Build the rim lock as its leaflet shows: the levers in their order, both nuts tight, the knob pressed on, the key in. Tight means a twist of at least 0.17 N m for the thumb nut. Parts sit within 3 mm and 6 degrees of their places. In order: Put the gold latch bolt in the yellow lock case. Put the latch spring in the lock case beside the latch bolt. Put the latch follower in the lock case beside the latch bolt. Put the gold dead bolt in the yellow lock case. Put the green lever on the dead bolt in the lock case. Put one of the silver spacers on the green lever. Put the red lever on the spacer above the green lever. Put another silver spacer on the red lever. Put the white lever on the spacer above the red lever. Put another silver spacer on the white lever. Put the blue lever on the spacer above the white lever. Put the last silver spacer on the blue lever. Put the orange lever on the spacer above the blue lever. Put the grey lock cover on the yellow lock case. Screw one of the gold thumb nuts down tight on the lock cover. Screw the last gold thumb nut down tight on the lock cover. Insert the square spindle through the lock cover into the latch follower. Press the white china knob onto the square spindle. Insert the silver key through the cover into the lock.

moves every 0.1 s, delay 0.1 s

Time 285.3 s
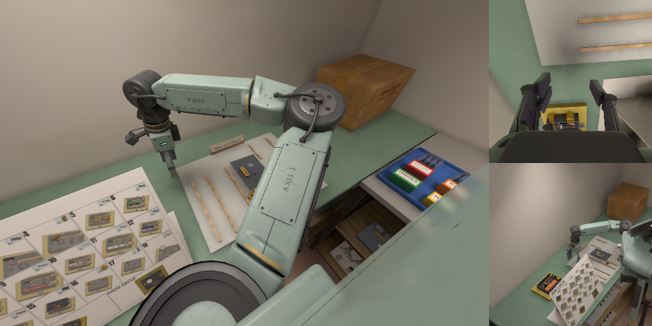C548 R442608345493600496538499407067e532548318 E470548

R521500511499518499496
R522500511499519499500
R522500511499519499495e514505493
R524501508499519499500
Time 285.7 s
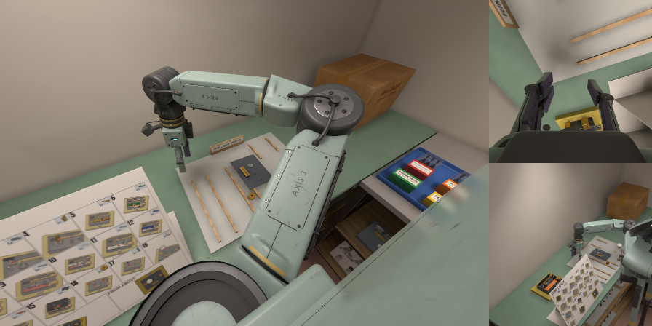C548 R451608350493600497511497401060e538547314 E470548

R526502506498518500495
R528502503498518499500
R529502502499518499495
R529502501499518499500
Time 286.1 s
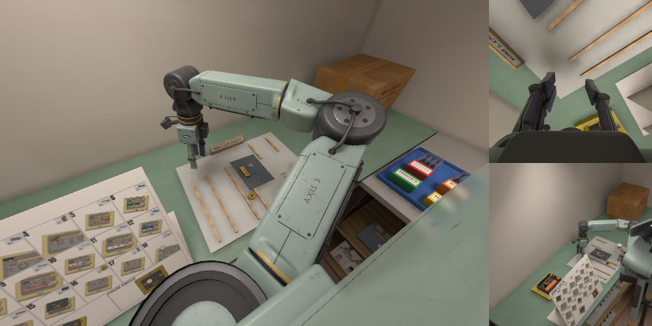C548 R462609352493600496485495401052e546547309 E470548

R530502502498519499495e519505485
R530501502498518499500
R529502502499518499495
R529501501499518499500
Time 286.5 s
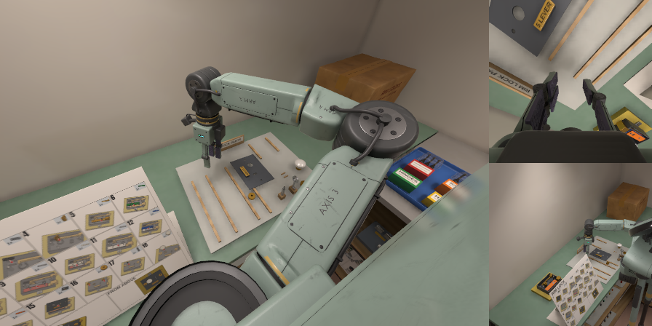C548 R474609353493600496459493409044e553548302 E470548

R529502501498518500495
R530502502498518500500
R531502502498519499495
R529502502498518499500
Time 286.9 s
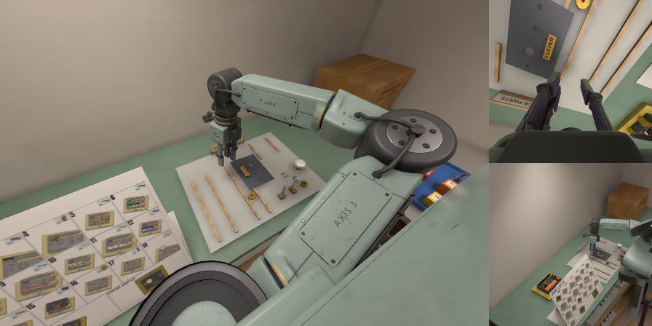C548 R487610353492600496436492423035e559547294 E470548

R527503501499517499497
R522507501499515499500
R517512500499512499500
R511517500499509499500
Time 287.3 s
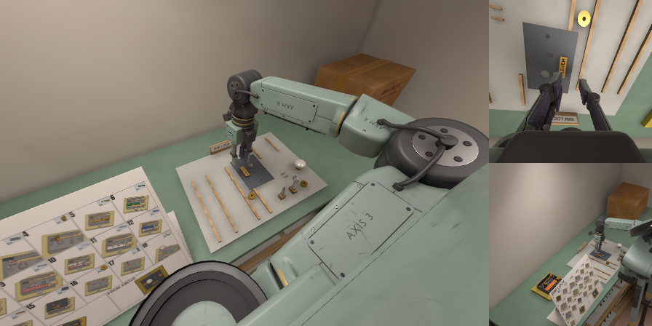C548 R497612354492600496420491440030e563547289 E470548

R506518500499507500500
R503514499500505500500
R502510499500503500500
hold
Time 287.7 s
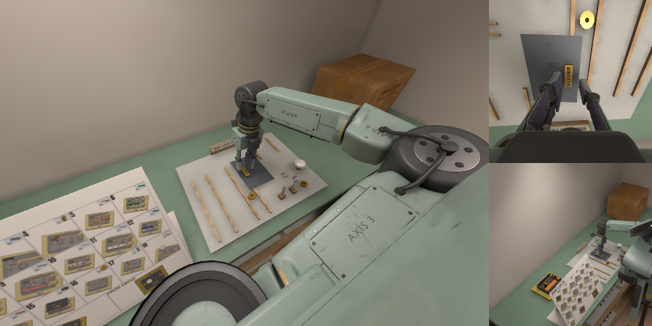C548 R499619353492600496415491448030e564549288 E470548

hold
hold
R500500500
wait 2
R500502500
R500504500
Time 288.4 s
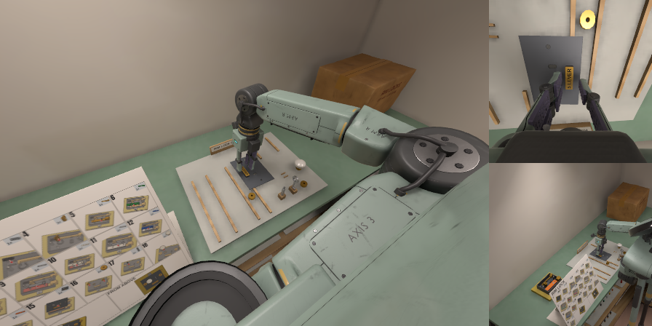C548 R500620353492600496415491449030e564549288 E470548

R501507500
R501508500500501499503
R501509500499501499503
R500508500499500500494
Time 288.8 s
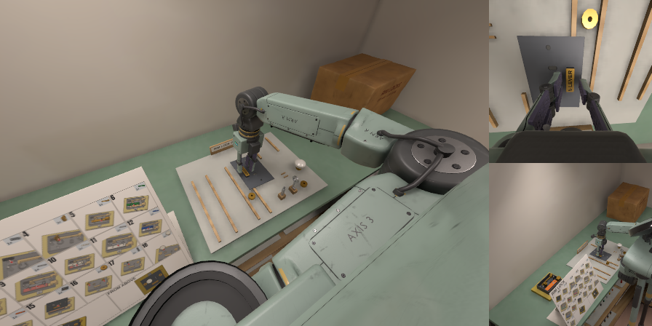C548 R500622353493600495414491449033e564550289 E470548

R500507500
R499506500
R499505500
R499503500
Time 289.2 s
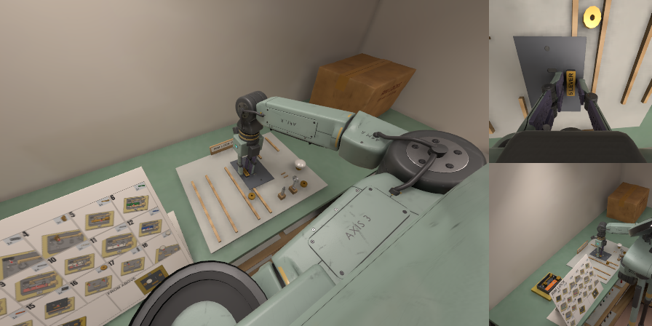C548 R500625353492600495414491449024e564552290 E470548

hold
hold
hold
R500500500500500500483
hold
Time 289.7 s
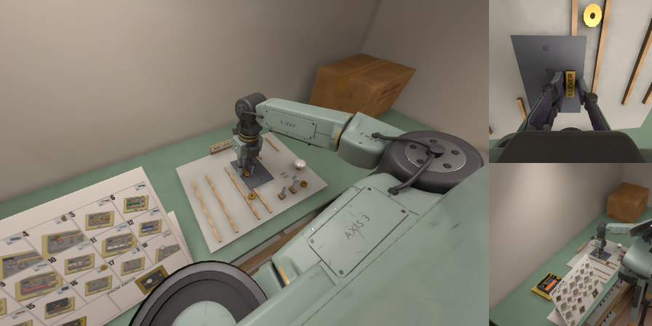C548 R500626353492600495414491449024e564552290 E470548

hold
hold
hold
hold
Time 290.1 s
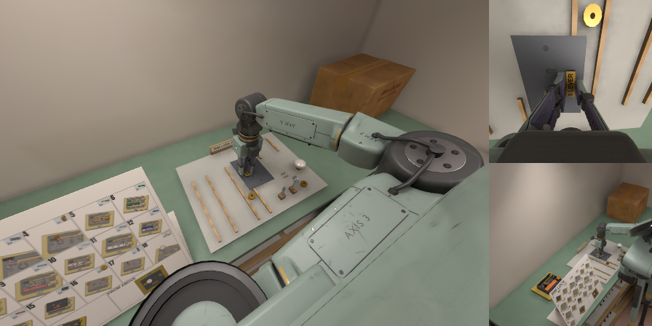C548 R500626353492600495414491449016e564552290 E470548

hold
hold
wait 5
R500498500
R500496500
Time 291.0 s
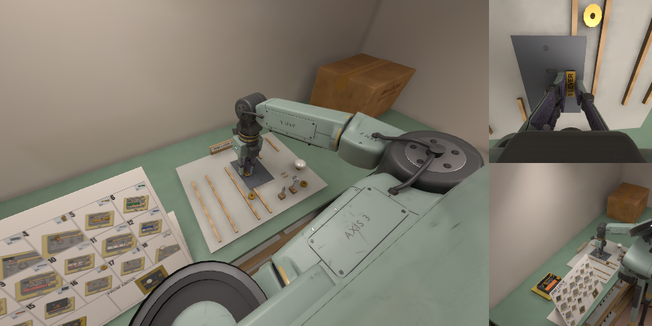C548 R500626353492600495414491449016e564552290 E470548

R500494500501500499500
R500491501502500498500
R498489501502500497500
R497487501502500497500e498495501
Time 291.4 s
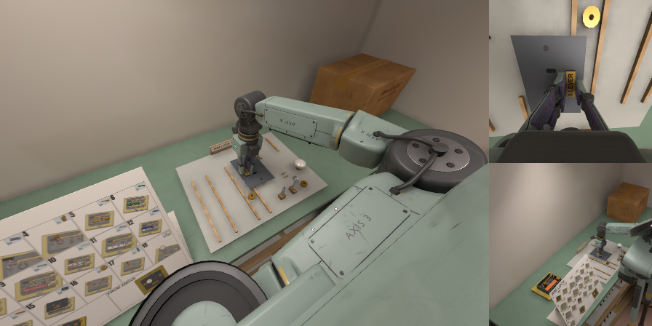C548 R500623353494600496414493449016e563549289 E470548

R497487500503500496500e499499502
R498490500502500496500e500503502
R499493500502500497500
R500496501
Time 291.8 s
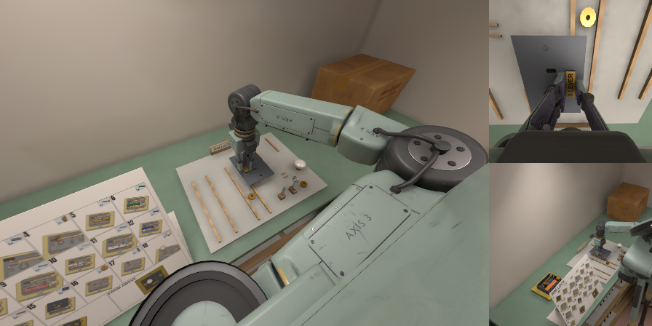C548 R499619354499600499414499449016e563550290 E470548

Re501502501
R500499500
hold
hold
